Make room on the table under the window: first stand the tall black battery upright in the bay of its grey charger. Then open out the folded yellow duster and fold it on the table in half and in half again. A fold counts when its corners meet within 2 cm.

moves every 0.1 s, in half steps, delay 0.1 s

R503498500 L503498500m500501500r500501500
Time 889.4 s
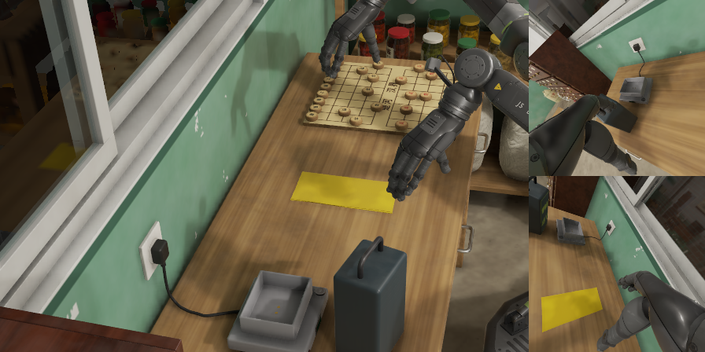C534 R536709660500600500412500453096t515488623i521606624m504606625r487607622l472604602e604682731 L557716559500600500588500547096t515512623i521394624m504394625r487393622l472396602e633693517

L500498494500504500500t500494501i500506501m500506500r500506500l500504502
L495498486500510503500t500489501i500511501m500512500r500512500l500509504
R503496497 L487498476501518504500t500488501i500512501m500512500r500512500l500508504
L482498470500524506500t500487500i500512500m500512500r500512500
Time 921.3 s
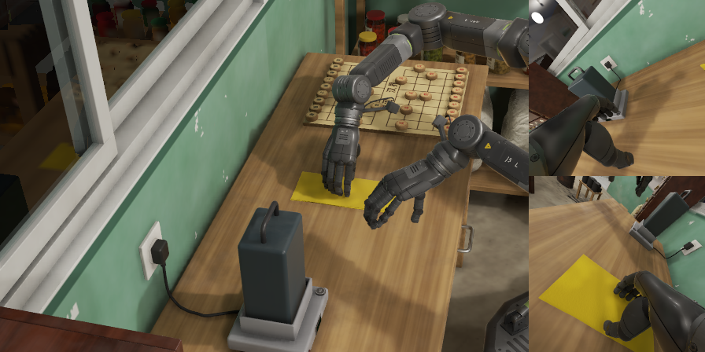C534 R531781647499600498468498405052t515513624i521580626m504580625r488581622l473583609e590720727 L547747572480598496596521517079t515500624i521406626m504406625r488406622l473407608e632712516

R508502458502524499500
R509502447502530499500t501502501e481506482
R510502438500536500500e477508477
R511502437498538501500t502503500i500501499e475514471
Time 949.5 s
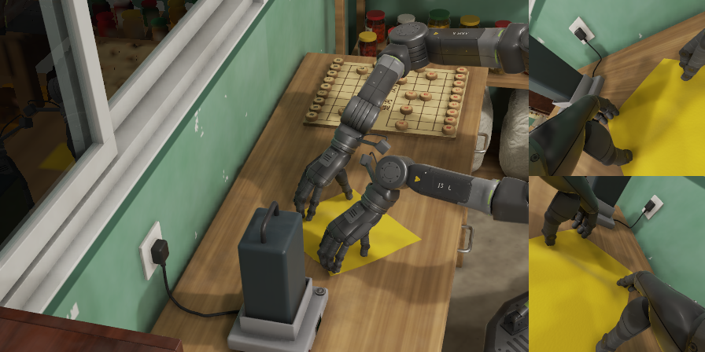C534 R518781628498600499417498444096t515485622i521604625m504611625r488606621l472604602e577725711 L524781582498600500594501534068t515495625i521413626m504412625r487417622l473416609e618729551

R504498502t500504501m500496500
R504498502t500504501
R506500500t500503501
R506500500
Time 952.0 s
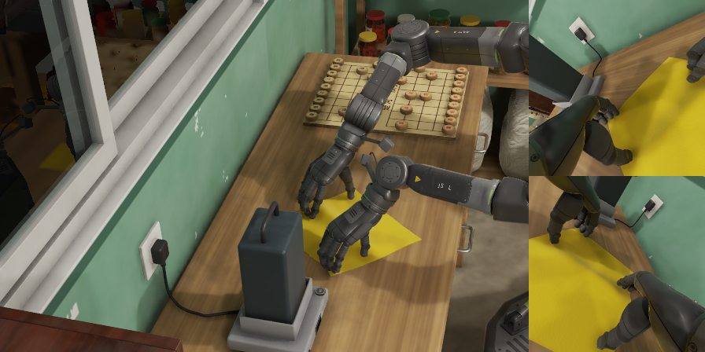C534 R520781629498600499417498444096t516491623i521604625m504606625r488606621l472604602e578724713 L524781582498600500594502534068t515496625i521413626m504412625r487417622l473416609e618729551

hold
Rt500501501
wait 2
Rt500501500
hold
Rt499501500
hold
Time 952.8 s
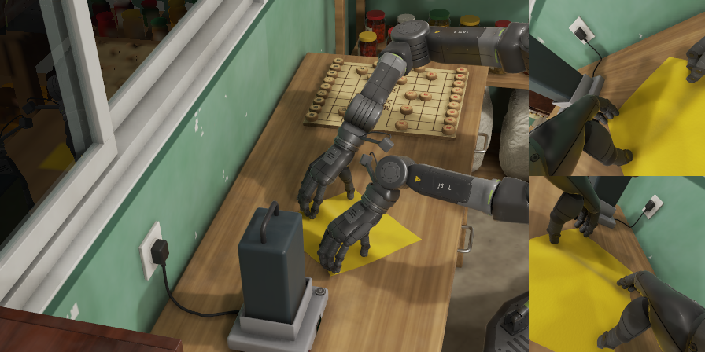C534 R520781629499600499417498444096t516491623i521604625m504606625r488606621l472604602e578724713 L525781582498600500594502534069t515496625i521413626m504412625r487417622l473416609e618729551

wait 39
Rt500501500
hold
R502498499t499509503i500496501m500497500r500496500l500498501 L504500502
R502490499t499510502i500491501m500491500r500490500l500494503 L504490502
R502480499t499509501i500490500m500488500r500488500l500492504 L504478502
R500474500500498500500t500502499m500490500r500494500 L508468503e498480494
R499470498500496500500t500500499i500499499m500495500r500496500l500496502 L515466508t500503500i500494500m500495500r500489500l500490498e498472489
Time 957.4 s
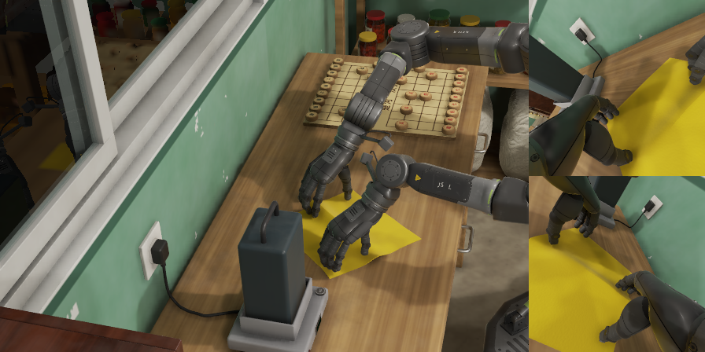C534 R520779629499600499417498444079t515500625i521594626m504596625r488596621l472598606e578723713 L525778583498600500594502534069t515496625i521413626m504412625r487417622l473416609e618727549

R497468497498494501500t500507501i500497501m500498500r500494500l500494503 L523468511500498500500e498470486
R495470497500492500500t501523500i500489501m500494500r500493500l500494503 L532470515500496500500e500478484
R490470495500488500500t500500499i500499500m500499500r499500500l501500500 L536470517500496500500e502484485
R489472494500486500500t500493499i500503499m500501500r500503500 L537474518500496500500
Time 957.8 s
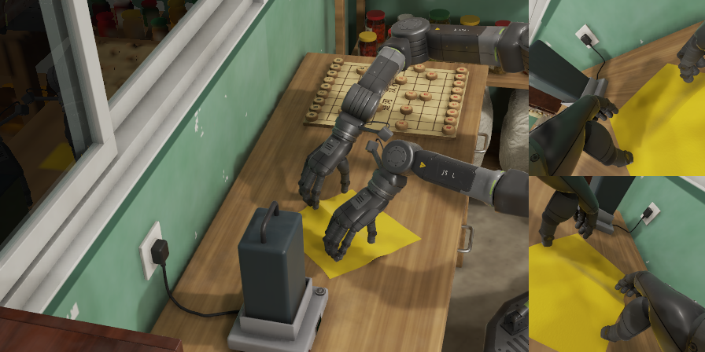C534 R519773629499600499420498440061t515512625i521587626m504590625r488589621l472591609e577721713 L530772585498600499593502536076t515499625i521407626m504408625r487407622l473406607e618722545

R489478494500488500500r500504500 L534478518
R489486494500490500500t500495500 L531484518502498499500
R489496491500492500500l499501500 L526496514
R492502491 L519506513
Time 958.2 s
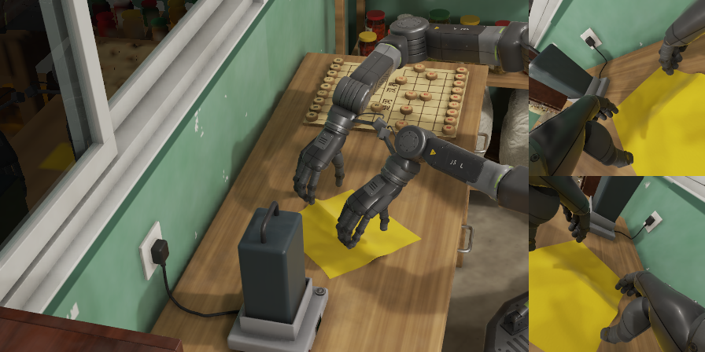C534 R516770627499600498425498433077t515501624i521592625m504593625r488593621l473594608e576721711 L536769589498600500593502538077t515499625i521407626m504407625r487406622l473406607e619721543

R496502495501498502500 L511508506
hold
hold
hold
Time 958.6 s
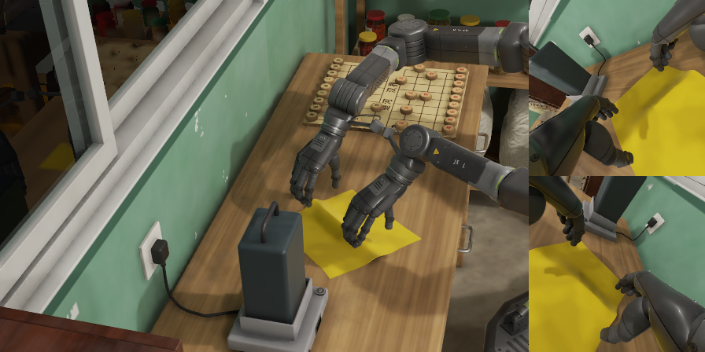C534 R515770627499600499426498432077t515501625i521592625m504593625r488593621l472594607e575721710 L538770590498600500593502538077t515499625i521407626m504407625r487406622l473406607e619722543

R503500497i500499500r500499500 L503500500
R503512497t500504500i500494500m500495500r500494500l501497501 L503512500
R502526499 L502528499
R502534499t500504500i500495500m500495500r500494500l500497501 L502536499
R502534499t500504500m500497500l500496501 L502534499
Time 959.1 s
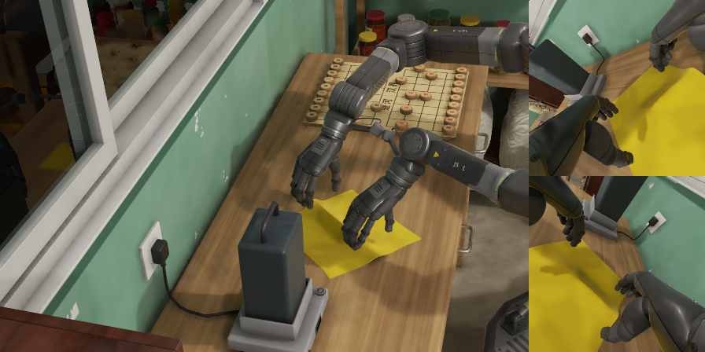C534 R515774627499600499426498432069t515504625i521587625m504588625r488588621l473592608e575723710 L538774590498600500593502538077t515499625i521407626m504407625r487406622l473406607e619725544

R502526499500500500500i500498500m500499500 L502526499
R503518500t500511500i500493500m500497500 L503518500
R503514500t500501500i500499500m500499500 L503514500
R502512499i500502500 L502512499e497500505
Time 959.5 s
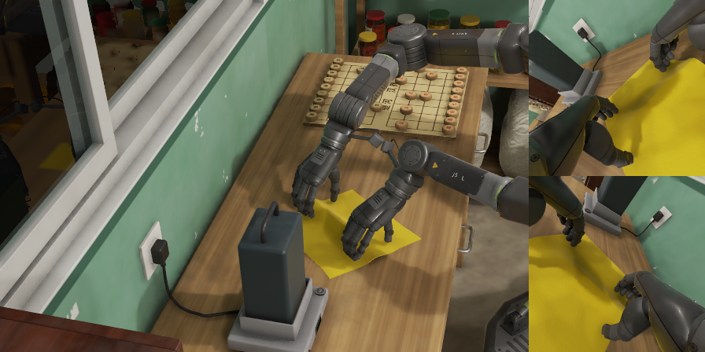C534 R515780626499600499426499432058t515511625i521582625m504586625r488586621l473588609e575725709 L538780590498600500593501538077t515499625i521407626m504407625r487406622l473406607e619728544

R502506499t500496500 L503508497
R503504500i500502500
hold
Rt500497500
